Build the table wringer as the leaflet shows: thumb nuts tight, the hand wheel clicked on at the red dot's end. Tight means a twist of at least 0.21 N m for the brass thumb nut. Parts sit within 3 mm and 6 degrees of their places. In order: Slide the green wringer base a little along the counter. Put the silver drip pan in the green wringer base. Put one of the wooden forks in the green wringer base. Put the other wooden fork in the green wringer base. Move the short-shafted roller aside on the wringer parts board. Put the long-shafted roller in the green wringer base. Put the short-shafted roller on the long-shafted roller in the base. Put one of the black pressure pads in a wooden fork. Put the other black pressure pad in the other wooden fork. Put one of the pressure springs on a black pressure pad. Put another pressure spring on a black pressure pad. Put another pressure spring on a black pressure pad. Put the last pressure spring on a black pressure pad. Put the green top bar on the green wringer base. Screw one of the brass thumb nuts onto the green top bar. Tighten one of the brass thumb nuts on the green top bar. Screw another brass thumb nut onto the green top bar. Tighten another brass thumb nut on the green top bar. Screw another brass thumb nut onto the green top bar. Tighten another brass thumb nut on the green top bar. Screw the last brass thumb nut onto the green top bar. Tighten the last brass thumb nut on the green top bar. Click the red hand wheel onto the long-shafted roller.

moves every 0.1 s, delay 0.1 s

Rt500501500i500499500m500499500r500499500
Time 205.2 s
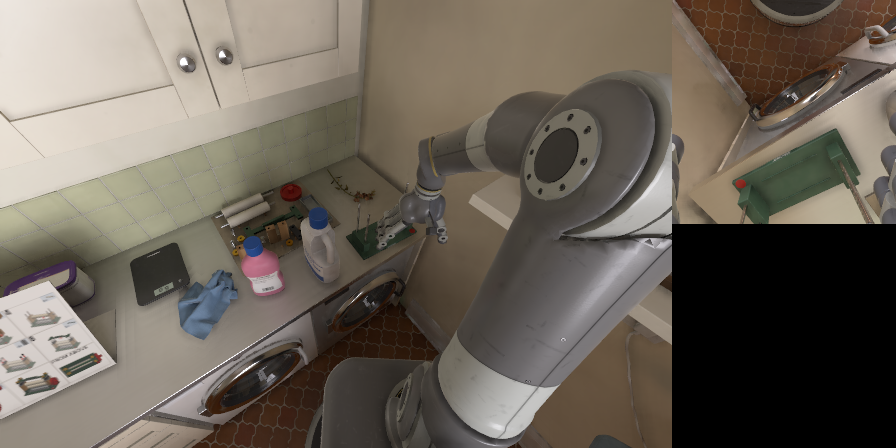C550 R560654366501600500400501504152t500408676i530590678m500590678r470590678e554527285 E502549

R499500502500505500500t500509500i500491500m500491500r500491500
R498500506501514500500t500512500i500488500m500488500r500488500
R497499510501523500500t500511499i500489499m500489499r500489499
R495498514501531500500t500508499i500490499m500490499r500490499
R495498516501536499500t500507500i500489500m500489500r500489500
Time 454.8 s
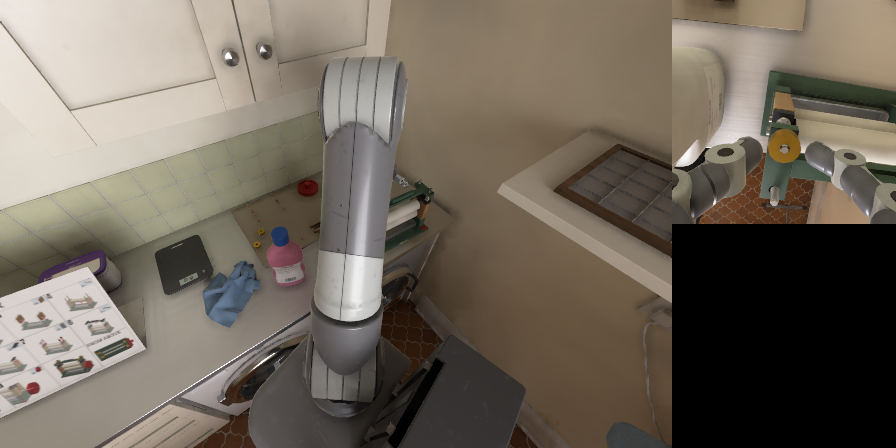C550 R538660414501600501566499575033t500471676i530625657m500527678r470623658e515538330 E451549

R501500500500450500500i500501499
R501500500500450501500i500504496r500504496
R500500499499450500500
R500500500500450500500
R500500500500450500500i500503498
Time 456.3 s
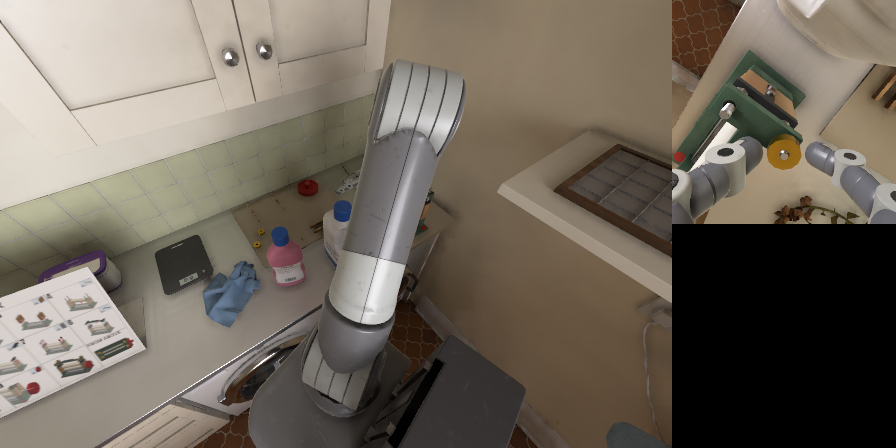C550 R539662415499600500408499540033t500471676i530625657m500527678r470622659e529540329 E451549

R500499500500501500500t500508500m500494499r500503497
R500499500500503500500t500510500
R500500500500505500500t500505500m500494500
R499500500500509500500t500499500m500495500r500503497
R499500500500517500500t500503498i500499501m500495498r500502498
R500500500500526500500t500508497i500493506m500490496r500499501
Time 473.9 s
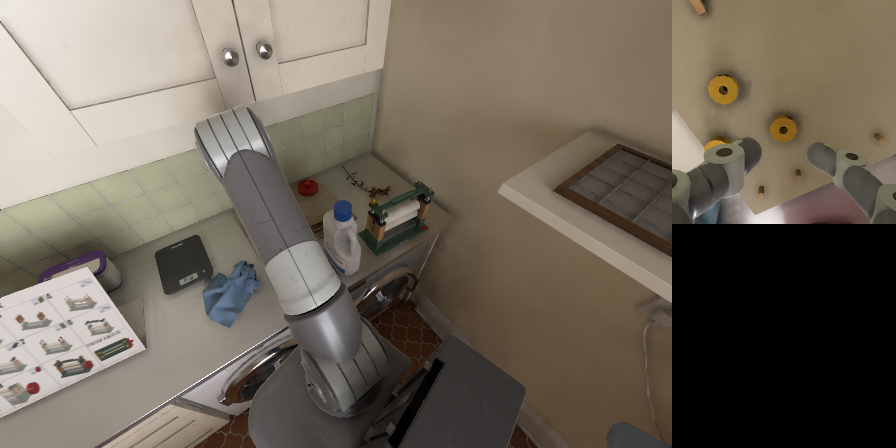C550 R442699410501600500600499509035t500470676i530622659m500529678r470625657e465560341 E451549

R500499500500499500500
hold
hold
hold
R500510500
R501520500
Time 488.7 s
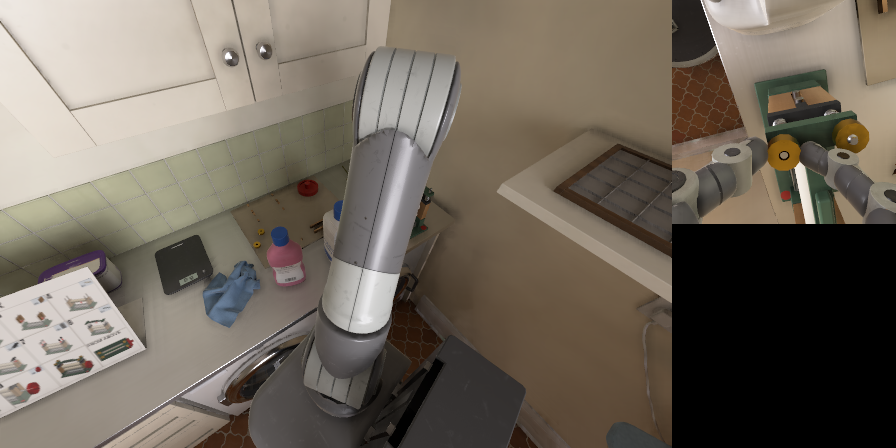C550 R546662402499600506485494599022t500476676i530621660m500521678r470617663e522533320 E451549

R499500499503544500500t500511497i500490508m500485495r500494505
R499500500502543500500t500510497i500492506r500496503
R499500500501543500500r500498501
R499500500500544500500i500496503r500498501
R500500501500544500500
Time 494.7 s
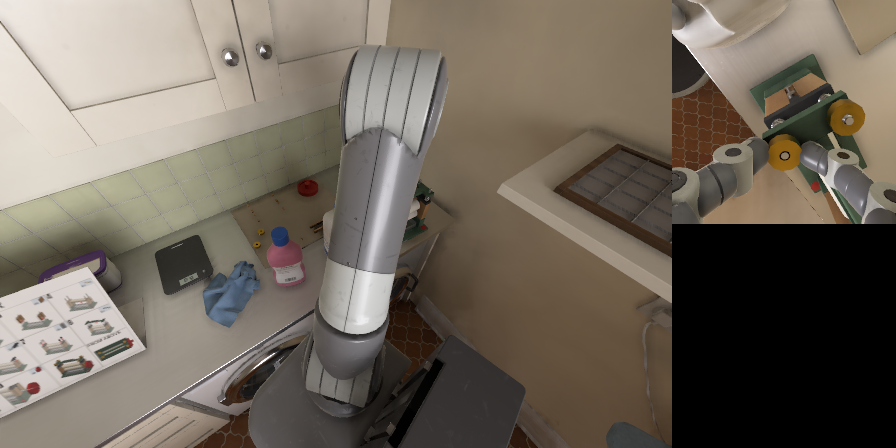C550 R546662402501600508519492598022t500477676i530612667m500522678r470612667e519533320 E451549

R499500501501545500500i500495503r500492505e490500502
R499500501500546500500i500496502m500483494r500492505
R500500501500546499500i500498501r500492505
R500500501500547499500i500496502r500492504
R500500501500548500500i500494503m500482494r500494503
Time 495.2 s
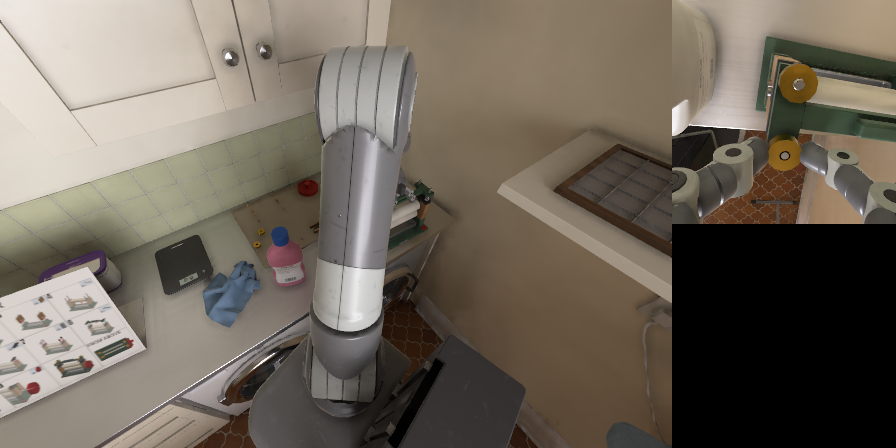C550 R545662402508600504588491546022t500477676i530606671m500522678r470600674e512534323 E451549

R500500502500549501500
R501499501500552503500i500495502r500496501
R501499501501555504500i500495502
R501499501502556504500i500495502
R502499502502556503500
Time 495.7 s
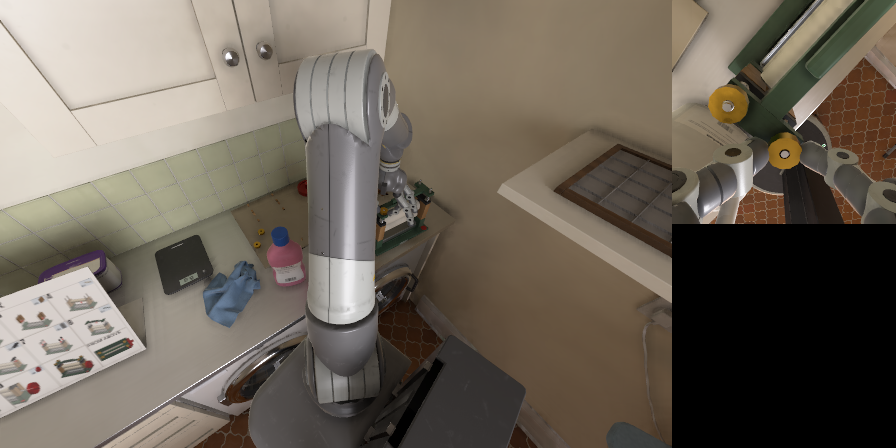C550 R544662403503600499586497449021t500477676i530597675m500521678r470594676e506537329 E451549

R501499501501556501500e492504506
R501499501500552500500
R501499501500543500500
R502499501500530499500
R502499500501514499500
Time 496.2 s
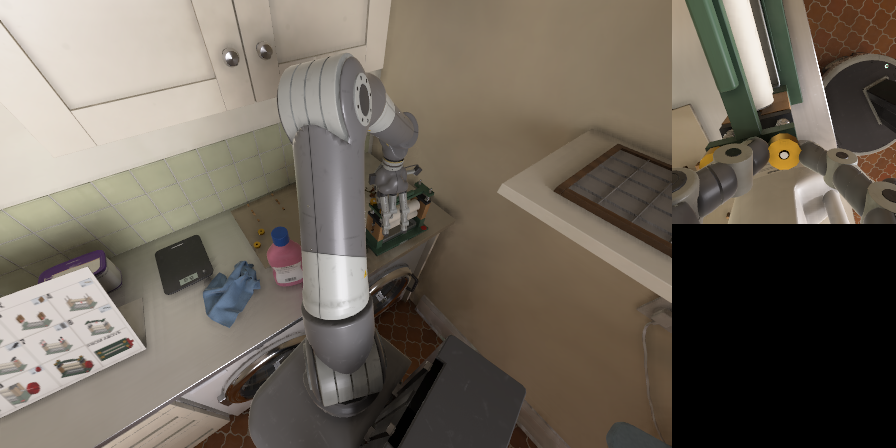C550 R545662404500600498515498401021t500477676i530595676m500521678r470594676e501539333 E451549

R501499500501503500500
hold
hold
R501498500500497500500t500506498m500490496
R501497500500494500500t500501500m500498500
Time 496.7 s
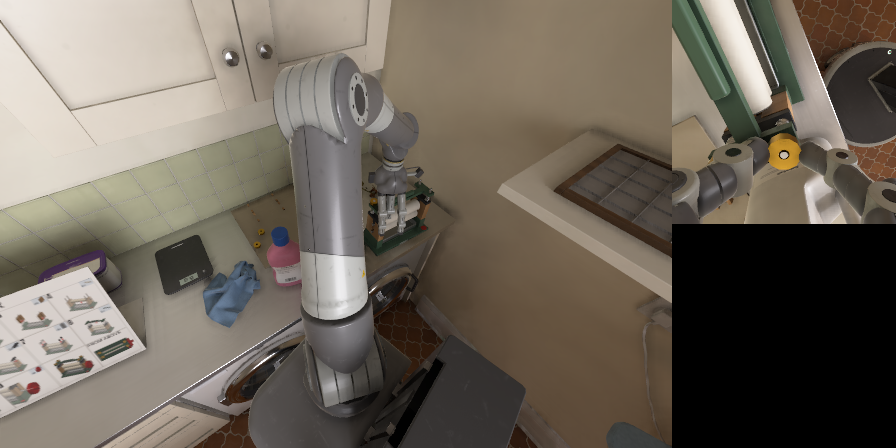C550 R545662404500600499513499401022t500477676i530595676m500521678r470594676e501539332 E451549

R501495500500486500500t500499500m500501500
R501495500500476500500t500497500m500502500
R500496499500462500500t500496500m500503500
R500498499500450500500t500495500i500505497m500505500r500506498
R500500500500446500500t500497500i500515492r500518491
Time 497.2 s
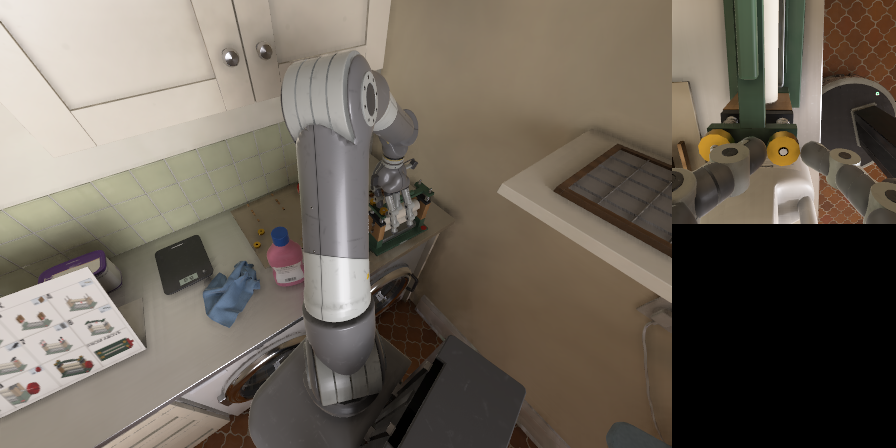C550 R545660403501600499566498425030t500473676i530596675m500525679r470595676e505537329 E451549

R499500500500447500500i500517490r500518490
R499500500500447500500i500520487m500500499r500516490
R500499500500447501500i500515489r500514490
R500499499500448501500i500511492r500511491
R500500499500449500500r500507494
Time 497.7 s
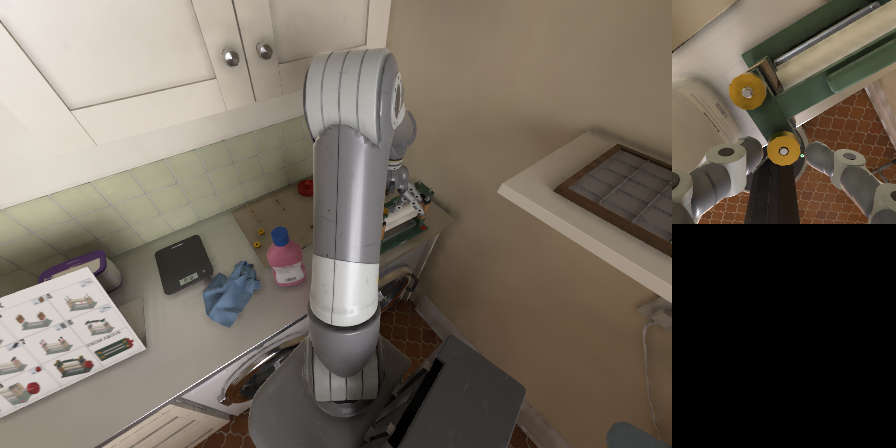C550 R544660402501600500598499518032t500471676i530622659m500527678r470621660e511535326 E451549

R500500500500450500500i500502498e514498494
R500500500500450500500r500502498
R501500499500450500500i500501499
R500500499500450501500
R500500500500450500500
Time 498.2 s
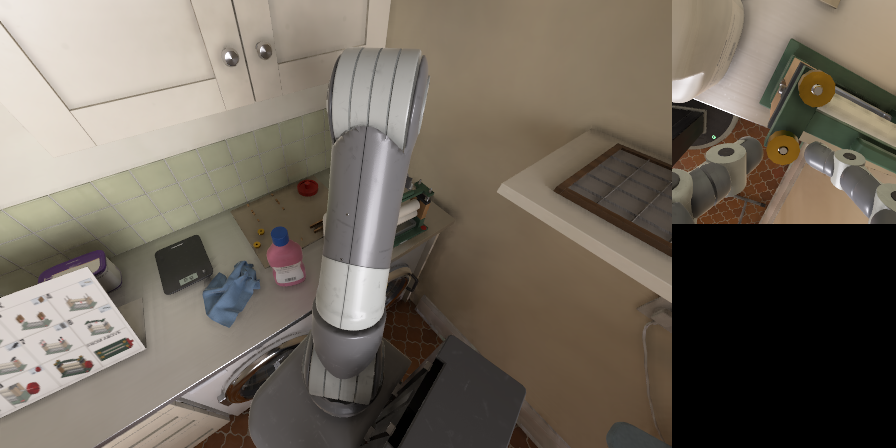C550 R545660402500600501540499592032t500471676i530625657m500527678r470624657e518534323 E451549

R501500500500450500500
R501500500500451500500
R501501500500458500500
R500502500500467500500
R499503500500477500500
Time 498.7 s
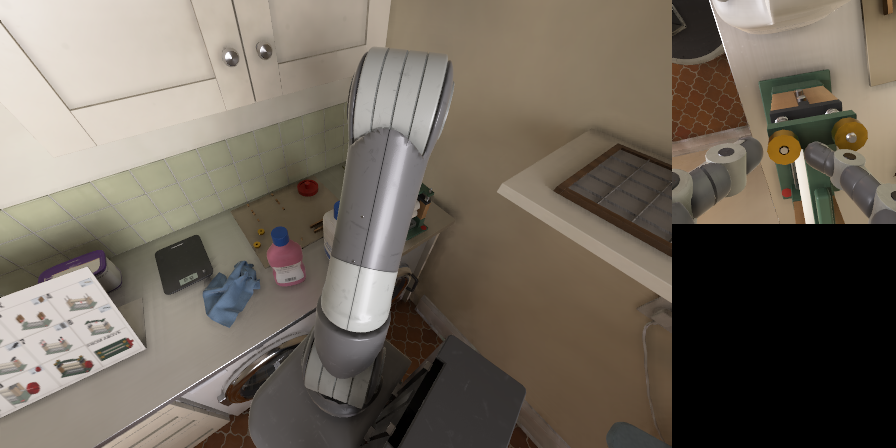C550 R546660402499600501458498591032t500471676i530625657m500527678r470624657e523534322 E451549

R500504500500486500500
R500503500500493500500
R500501500500497500500
hold
hold
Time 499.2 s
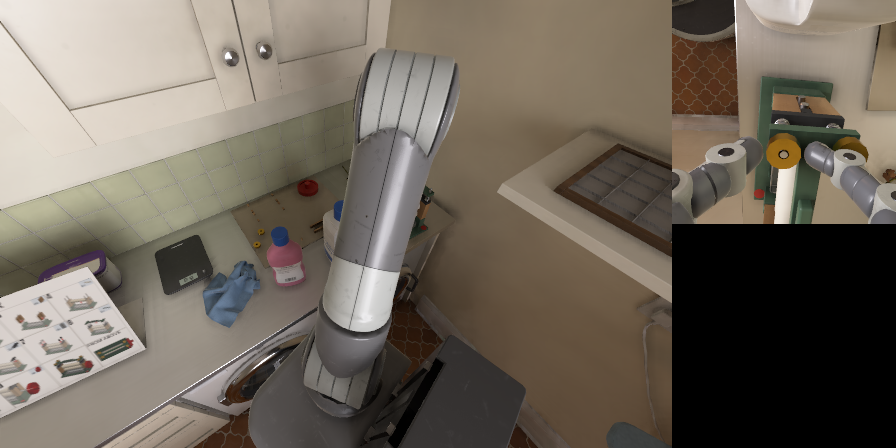C550 R546662402499600501445499583032t500471676i530625657m500527678r470624657e524534322 E451549

R500500500500502501500t500505500m500496500
R500500500500503501500m500490500
R500500499500505500500t500505500m500494500
R500500499501509500500t500501500m500499500
R500501499502517501500t500504499i500498502m500495498r500499501
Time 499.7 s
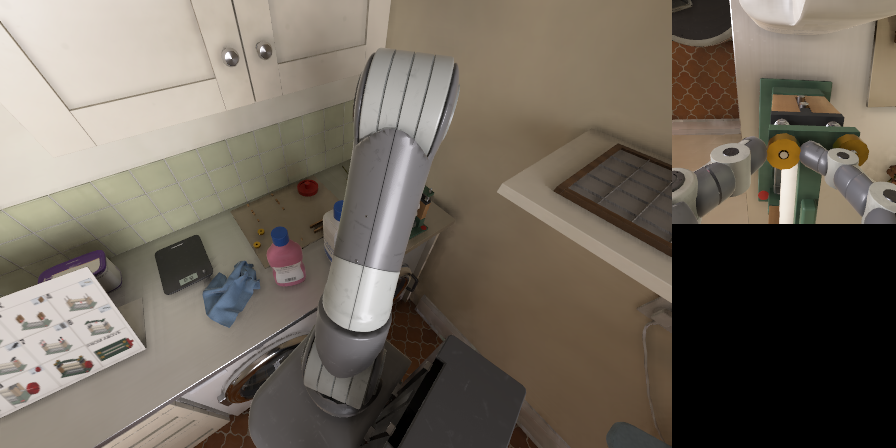C550 R546662402498600502453498588025t500475676i530625657m500523679r470624657e524534322 E451549

R500501499503526501500t500508497i500494505m500488495r500496504
R500500499503535500500t500511496i500493506m500484494r500493506
R500500499504542500500i500493506r500492506
R499500499504544500500i500492506m500484495r500492506e491496495
R499499500502543500500i500492506r500492506
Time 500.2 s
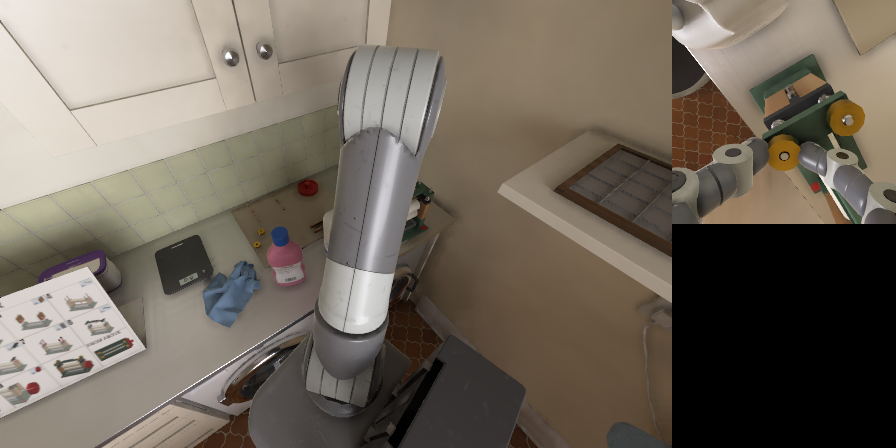C550 R546662402501600509519491598021t500477675i530616664m500521678r470616664e519533320 E451549

R500499501500543500500i500492506m500484494r500492505
R499500501500544500500i500492505r500492505
R499500500500546499500r500492505
R500500501500547499500i500497502r500492505
R500500501500548500500i500496502r500492505
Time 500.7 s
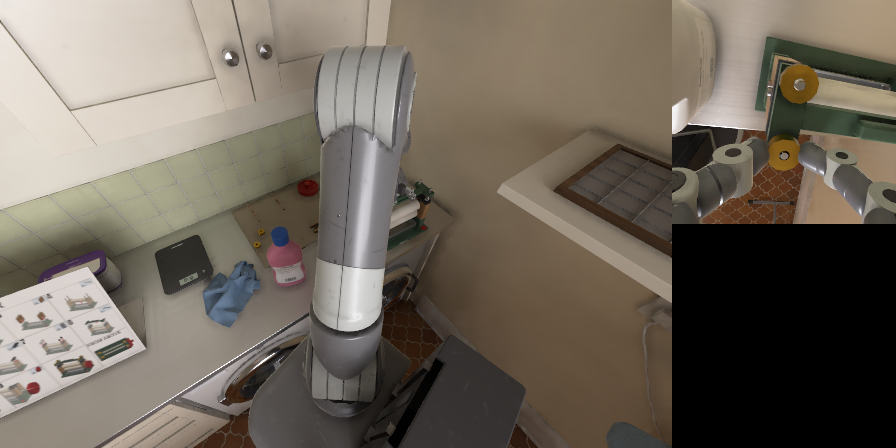C550 R545662402508600504587491548021t500477675i530606671m500520678r470604672e511534324 E451549

R500499501500549501500t500510497r500492504
R500499501500552503500
R501499500501555504500i500497502
R501499500502555504500i500496502r500498501
R502499501502555503500i500497501e495504506
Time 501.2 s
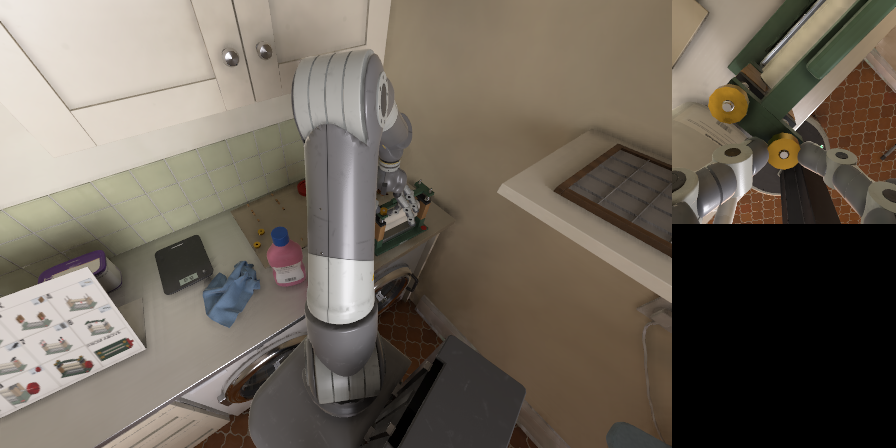C550 R544662403503600499587497450018t500477675i530600674m500518677r470596676e506537329 E451549

R501499501501556501500t500510497i500499500
R501499501500553500500i500498500
R501499501500544500500i500497501
R501499501500531500500i500496501m500485495
R501500500500515500500
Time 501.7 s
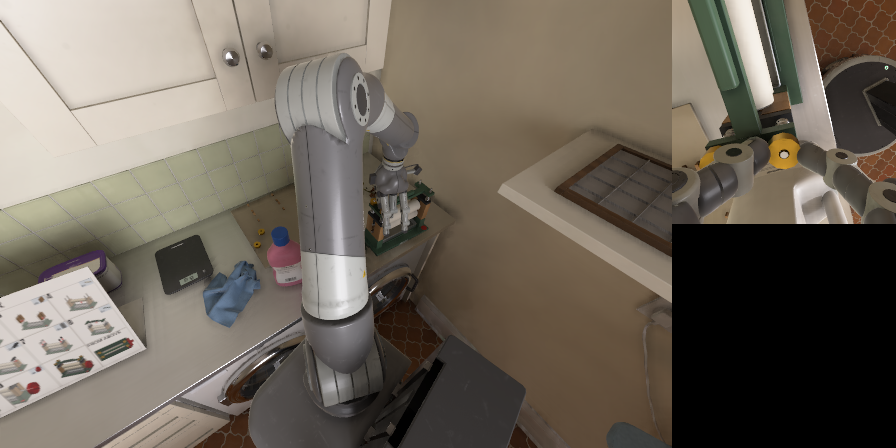C550 R545662404500600498516498401020t500477676i530596676m500520677r470595676e500540333 E451549

R501500500500504499500
hold
hold
R501498500500498500500t500507498m500489497
R501497500501494500500t500502499m500497499
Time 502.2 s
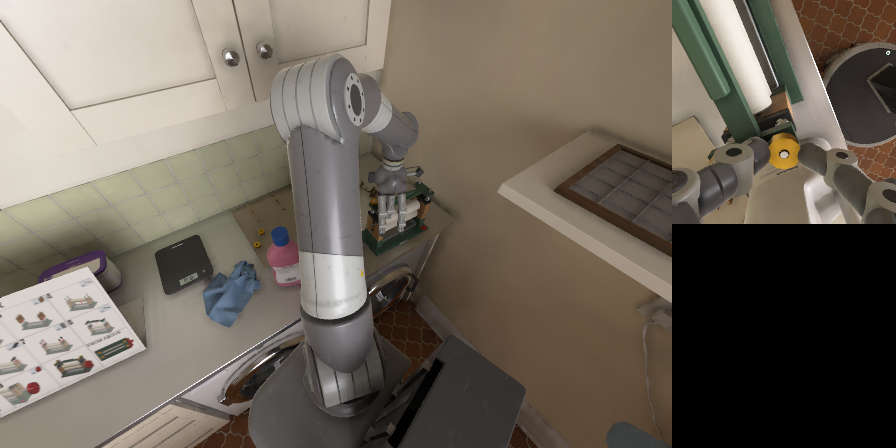C550 R545662404501600498513498401021t500477676i530594676m500521678r470595676e500540333 E451549

R501496500501486500500t500499500m500501500
R501495499500476500500t500497500m500502500
R501497500500462500500t500496500m500503500
R500499500500450500500t500496500m500504500
R499499499500446500500i500504498r500504498
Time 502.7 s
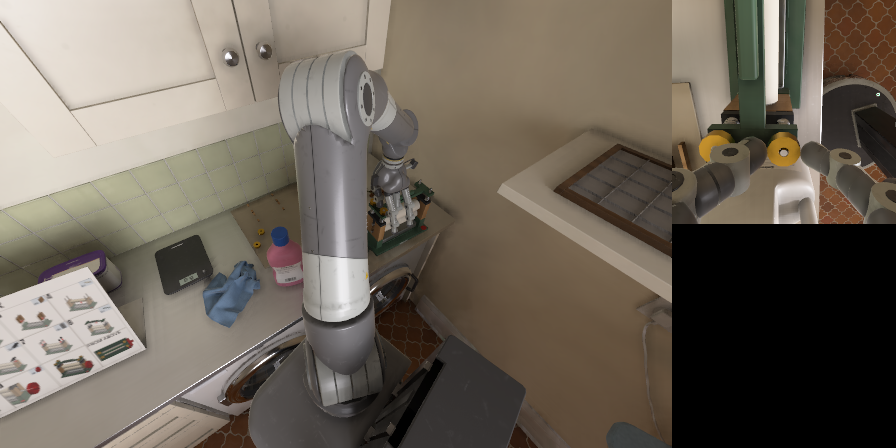C550 R545660403501600499566499425029t500473676i530594676m500525678r470595676e504537330 E451549

R499499499500446500500i500514493r500516491
R500500500500447500500i500522487r500517491e516496493
R500500500500448500500i500520488r500516490
R500499500500448501500r500515489
R500500499499449501500i500508494r500512491
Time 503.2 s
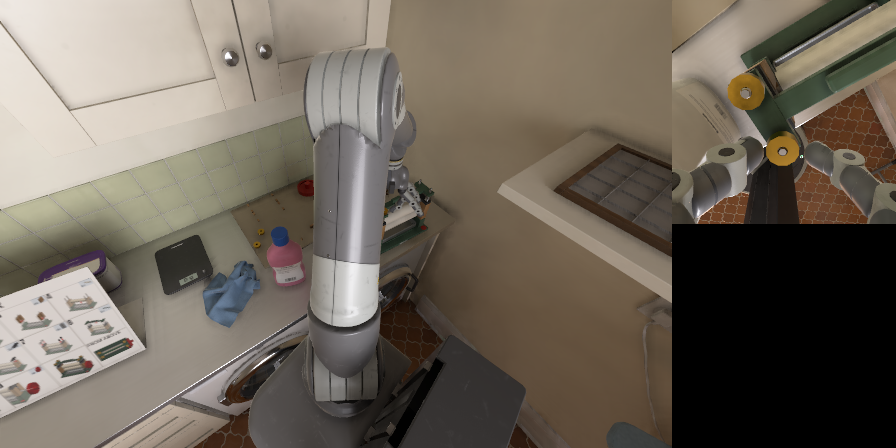C550 R544660402501600501598499518032t500471676i530617663m500527678r470616664e511535326 E451549

R500500499500450500500i500507495r500508493
R500500500500450500500r500503497
R500500499500450500500r500503497
R501500500500450500500i500501499r500503497
R501500500500450500500
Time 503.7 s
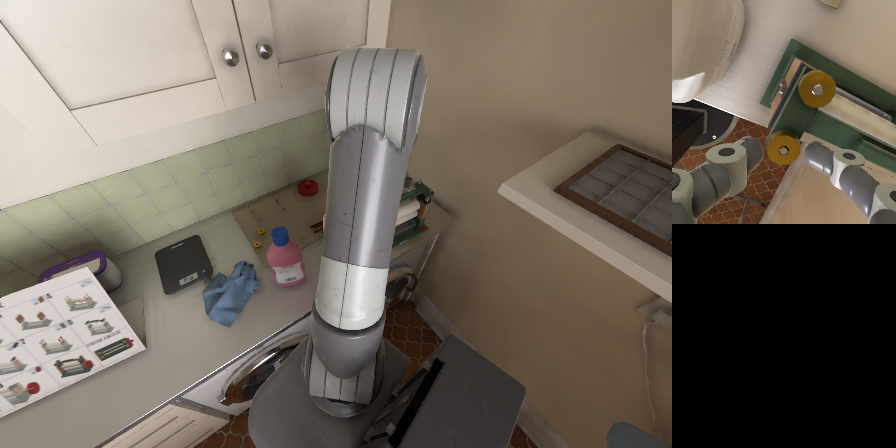C550 R545660402500600501540499592032t500471676i530624657m500527678r470621660e517534323 E451549

R500499500500450500500r500503497
R500500499500451500500r500503497
R500501500500458500500r500503497
R500503500500467500500
R500504500500477501500r500503497e510502501
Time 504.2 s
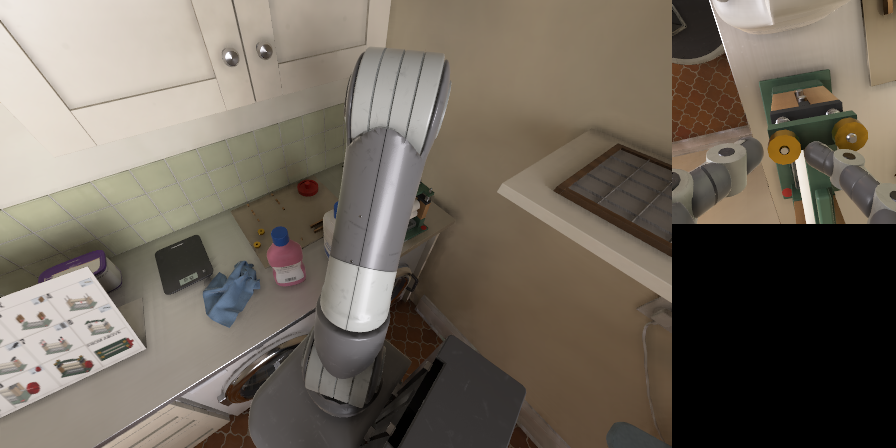C550 R546660402500600501458499591032t500471676i530625657m500527678r470618663e522534322 E451549

R500504500500486501500r500503497
R501502500500493500500r500503497
R500501500500497500500
Rr500505496
hold
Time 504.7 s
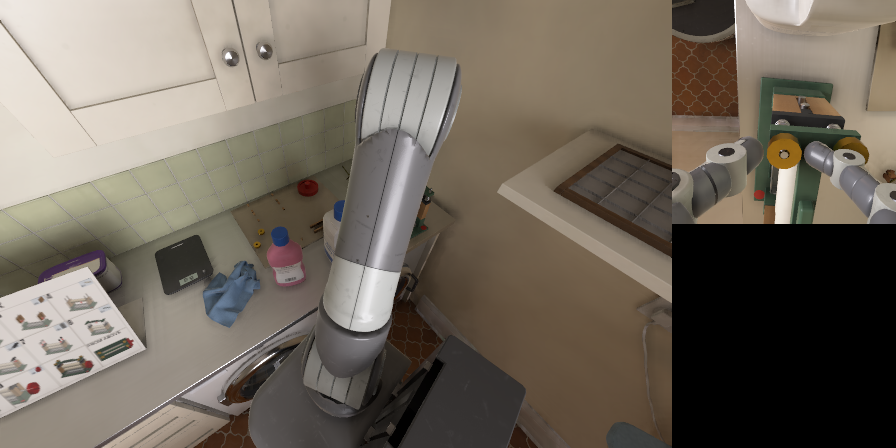C550 R546662402499600501445498583032t500471676i530625657m500527678r470616664e525535322 E451549

hold
Rr500505496
Rt500505500m500495500r500505496
R500500500500501500500t500506500m500494500
R500500500500503500500m500494500
